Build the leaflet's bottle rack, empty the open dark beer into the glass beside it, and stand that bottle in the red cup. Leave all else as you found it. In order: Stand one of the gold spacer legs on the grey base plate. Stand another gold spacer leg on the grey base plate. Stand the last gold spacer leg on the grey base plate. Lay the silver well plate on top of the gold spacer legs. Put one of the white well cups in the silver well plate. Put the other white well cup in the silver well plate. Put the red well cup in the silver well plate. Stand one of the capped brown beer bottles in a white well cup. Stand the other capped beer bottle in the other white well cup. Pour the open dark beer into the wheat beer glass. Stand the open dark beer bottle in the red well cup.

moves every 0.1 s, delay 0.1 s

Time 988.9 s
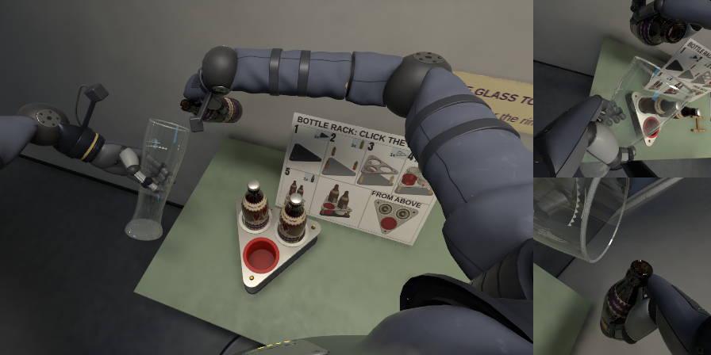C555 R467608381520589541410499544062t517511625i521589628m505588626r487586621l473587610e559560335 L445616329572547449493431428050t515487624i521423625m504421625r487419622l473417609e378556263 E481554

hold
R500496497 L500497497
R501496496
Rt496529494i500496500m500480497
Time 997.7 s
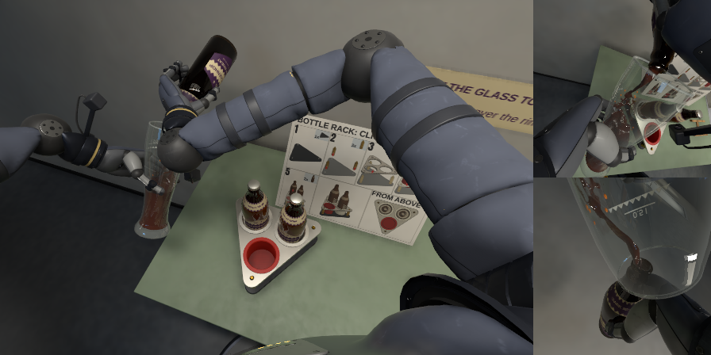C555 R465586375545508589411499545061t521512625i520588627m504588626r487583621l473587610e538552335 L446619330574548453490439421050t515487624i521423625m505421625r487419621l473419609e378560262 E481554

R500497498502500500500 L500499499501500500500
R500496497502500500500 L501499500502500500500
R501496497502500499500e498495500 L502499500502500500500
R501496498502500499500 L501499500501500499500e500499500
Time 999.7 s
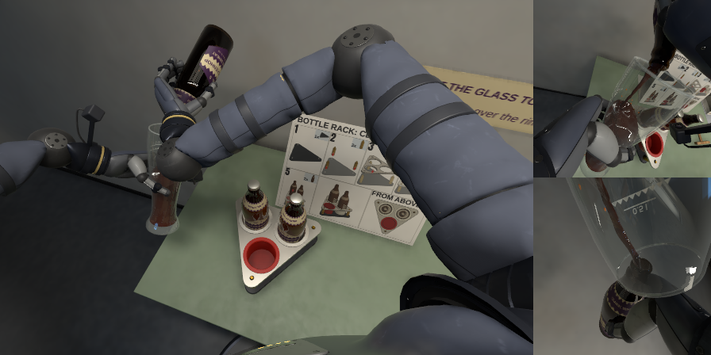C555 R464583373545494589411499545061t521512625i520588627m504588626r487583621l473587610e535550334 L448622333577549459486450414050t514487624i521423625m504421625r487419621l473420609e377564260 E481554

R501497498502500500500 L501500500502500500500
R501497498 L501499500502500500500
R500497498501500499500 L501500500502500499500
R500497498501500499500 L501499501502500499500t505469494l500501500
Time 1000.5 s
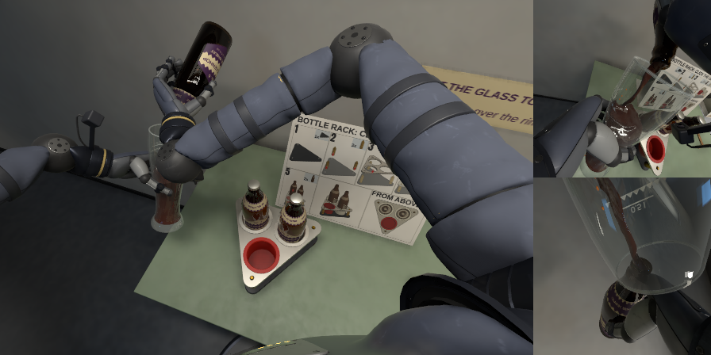C555 R464582373545490589411499545061t521512625i520588627m504588626r487583621l473587610e534549334 L448624335578549462485456412050t515487624i521423625m504421625r487419621l473420609e378567259 E481554

R501498497 L500499500502500500500
R501498497501500499500 L501499500502500500500
R500497498501500499500 L501499500502500500500
L502499501502500499500
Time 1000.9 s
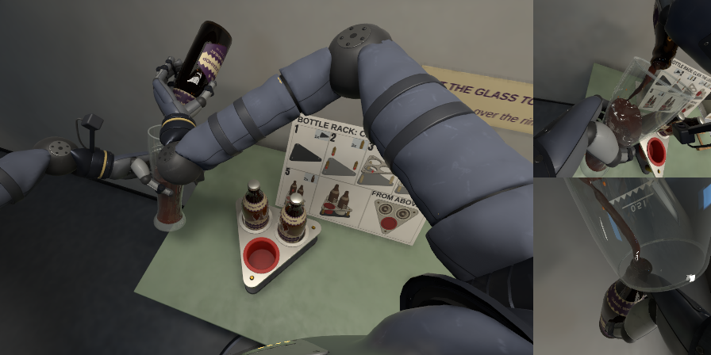C555 R464581373545488589411499545061t521512625i520588627m504588626r487583621l473587610e534549334 L449625335579549463484459410050t513487624i521423625m504420626r487419622l473421609e378569259 E481554

R500497498502500500500 L502499502502500499500
L502499501502500499500
R500498498501500499500 L501499501503500500500
R501497498501500499500 L500500501503499500500
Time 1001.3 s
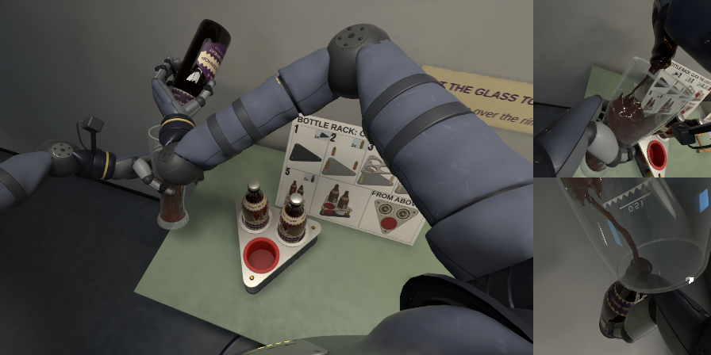C555 R464581373545487588411498545061t521512625i520588627m504588626r487583621l473587610e533549334 L449625336580549465483462409050t513487624i521423625m504420626r487419622l473421609e378571259 E481554

Re503505501 L500499501502499499500e500501499
R502497498501500500500 L501499500502500499500
R502498498501500500500e504507501 L501499501503500500500
R501498498502500499500 L501499501503500500500
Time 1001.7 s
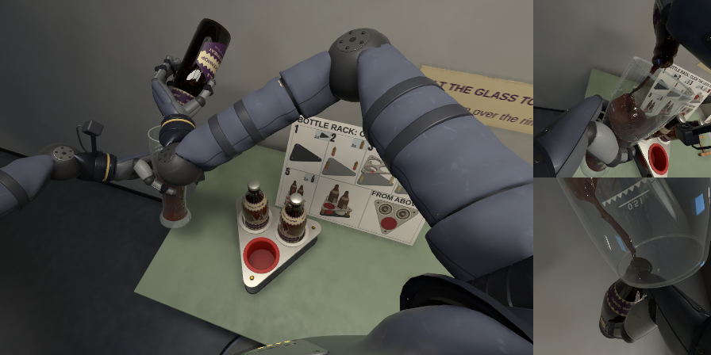C555 R464580372544485588411499545061t521512625i520588627m504588626r487583621l473587610e534551334 L449626337581549467483466408050t513487624i521423625m504420626r487419622l473421609e379572258 E481554

R501498498 L501499501502500499500
R500496498 L501498501502500499500
R501498498501500500500 L502500500502500499500
R501498498502500500500 L502500500503500499500
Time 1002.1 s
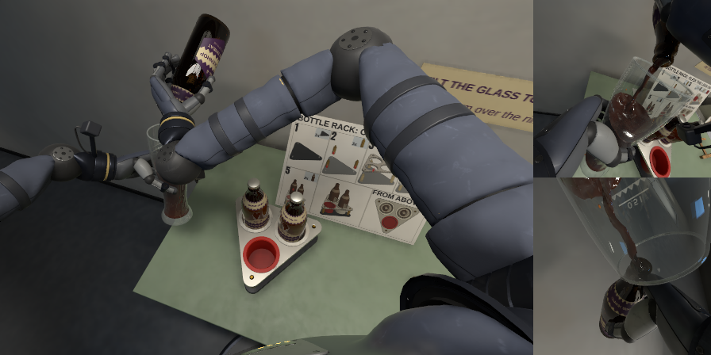C555 R464579372544484588411499545061t521512625i520588627m504588626r487583621l473587610e534550334 L450626338582548469483469406050t513487624i521423625m504420626r487419622l473421609e379573258 E481554

R501498498 L501500500
L500498500501500500500
Le501497500
hold
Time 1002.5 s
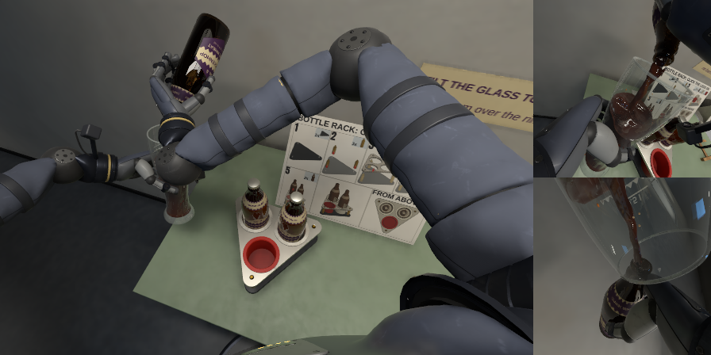C555 R464579372544483588411498545061t521512625i520588627m504588626r487583621l473587610e534551334 L450626339583548470482472406050t513487624i521423625m504420626r487419622l473421609e379575258 E481554

hold
hold
R500498499
hold
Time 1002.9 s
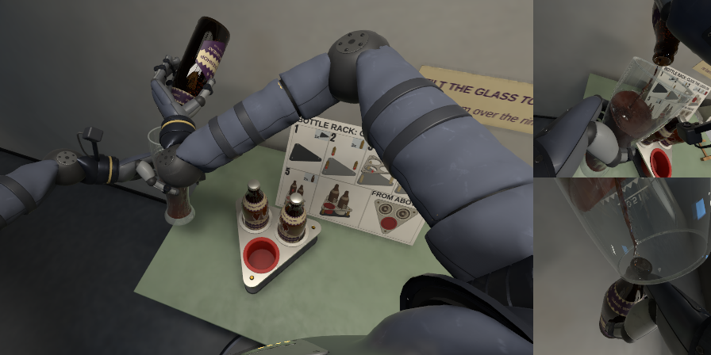C555 R464580372544483588411498545061t521512625i520588627m504588626r487583621l473587610e534551334 L450628339582548470482472406050t513487624i521423625m504420626r487419622l473421609e379576258 E481554

hold
hold
hold
hold
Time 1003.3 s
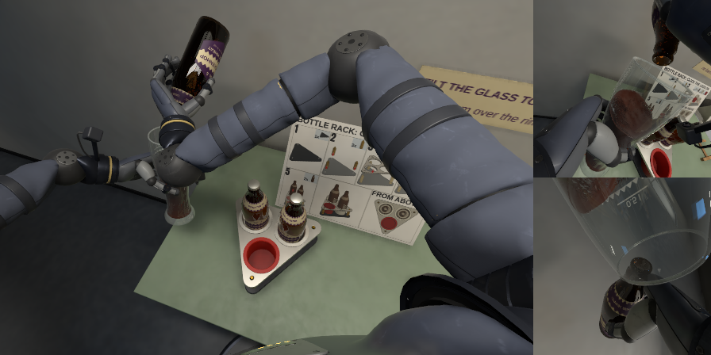C555 R464580372544483588411498545061t521512625i520588627m504588626r487583621l473587610e534551334 L450628339582548470482472406050t513487624i521423625m504420626r487419622l473421609e379576258 E481554

hold
hold
hold
hold
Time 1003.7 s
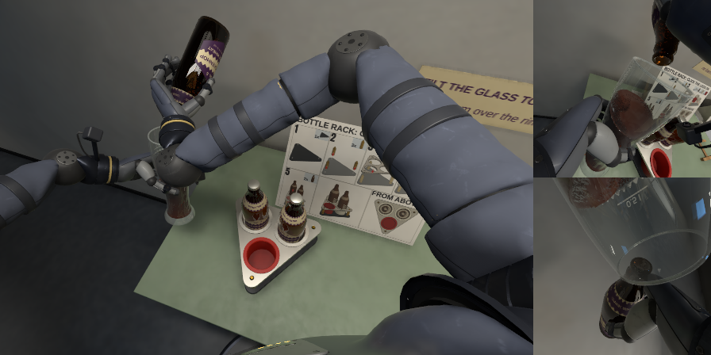C555 R464580372544483588411498545061t521512625i520588627m504588626r487583621l473587610e534551334 L450628339582548470482472406050t513487624i521423625m504420626r487419622l473421609e379576258 E481554

hold
hold
hold
hold
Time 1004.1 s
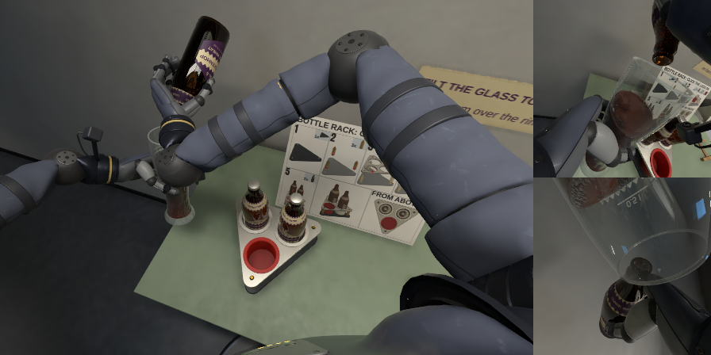C555 R464580372544483588411498545061t521512625i520588627m504588626r487583621l473587610e533551334 L450628339582548470482472406050t513487624i521423625m504420626r487419622l473421609e379576258 E481554

hold
hold
hold
R503501500496500501500 L501499500502500500500
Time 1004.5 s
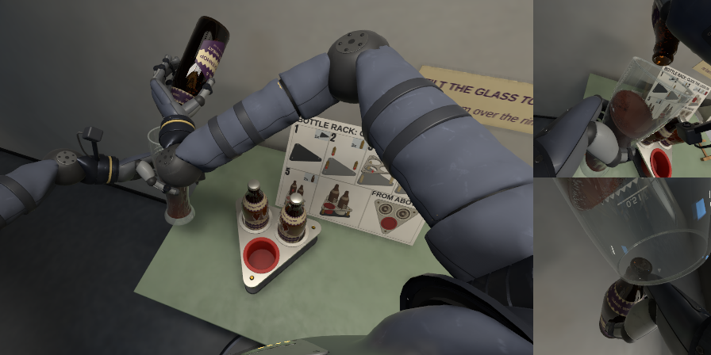C555 R464580372544483588411498545061t521512625i520588627m504588626r487583621l473587610e534551334 L450628339582548470482472406050t513487624i521423625m504420626r487419622l473421609e379576258 E481554

R504504501492499504500 L503501502504500499500
R505507504486499507500 L504502503506500498500
R505510506482499508500 L503502503507500498500
R506510508480499510500 L501506498509500497500
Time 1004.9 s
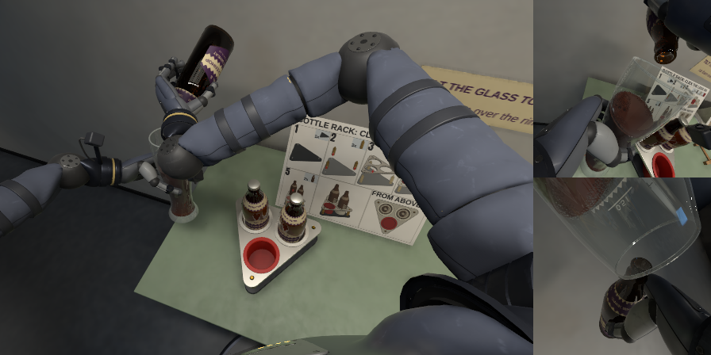C555 R465583374544501590410499544061t521512625i520588627m503588626r487583621l473587610e537552335 L451629340584548473481479404050t513487624i521423625m504421626r487419622l473421609e380579257 E481554

R506510508478499511500 L499510490510500496500
R507509509478499511500i500489500m501481497r500499500 L496517477509500496500
R507506509479498510500 L495521468508500496500
R508503505480495509500 L495524469506500497500e499518472
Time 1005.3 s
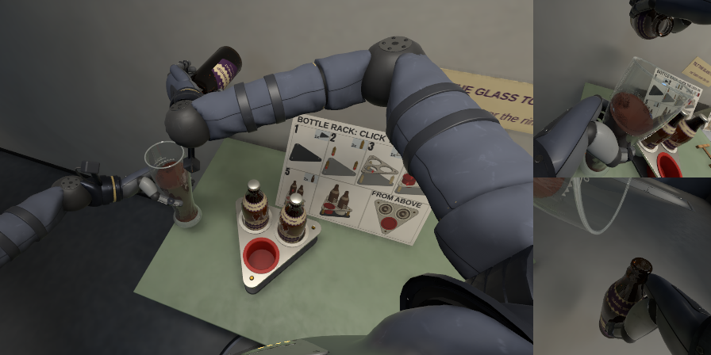C555 R467590378540537584410499543060t521512625i520588627m504588626r487583621l473587610e547555336 L450636334586546479480493402050t513487624i521423625m504421626r487419622l473421609e381587250 E481554

R510500499481491508500 L496523476505500498500e504518479
R511495491485485506500 L498520487e508518487
R512491484489480503500 L500516495e508514496
R512491480490478501500 L501507499e504506502
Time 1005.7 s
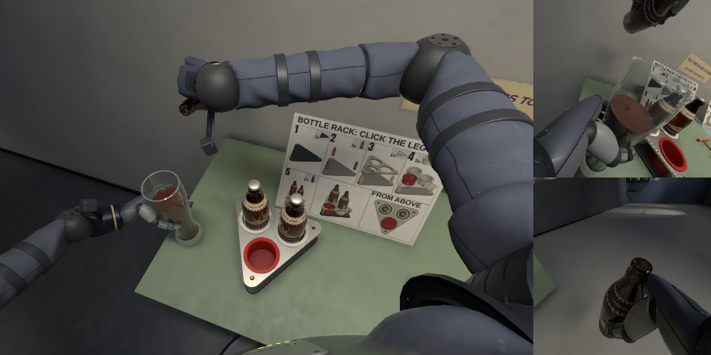C555 R471591377521561576404500526060t520512625i520588627m504588626r487582621l473587610e562554336 L449646326588544482480500402050t513487624i520423625m504421626r487419622l473421609e383596240 E481554

R512493478491477500500 Le500500502
R511496477491477498500
R511498478491478497500
R511498478491478496500 L499498499
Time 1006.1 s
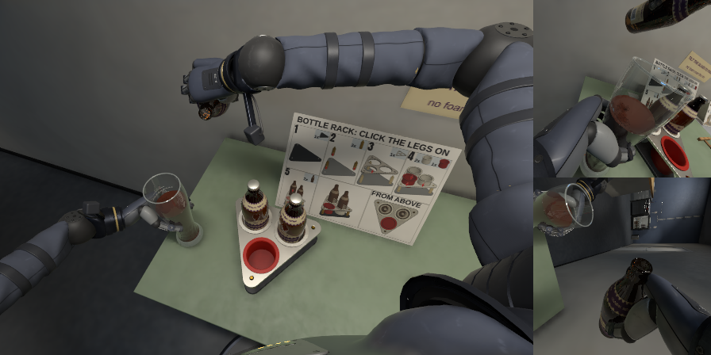C555 R474590368496572569400503492060t520512625i520588627m504588626r487582621l473587610e578549333 L449648326588544482480499402050t513487624i520423625m504421626r487419622l473421609e383598240 E481554

R511498479492477496500e519485492
R511498480492477496500e515488493
R511499479491478496500e511497495
R510499478491478495500t499532493m500481497e505503498
